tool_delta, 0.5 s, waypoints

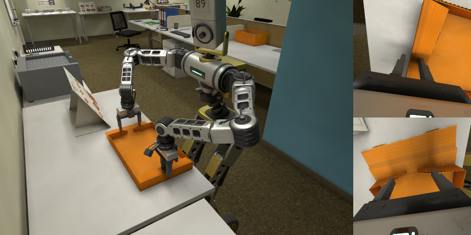R -251 680 1087, 0 100 0, 86 0 51, 95. L -45 672 740, -1 100 -1, -51 0 86, 35. Base. Camera 727, 0 50 87, 100 0 0

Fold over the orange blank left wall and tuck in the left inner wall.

R500502508499500500502 L497499528519498500499 B500500500
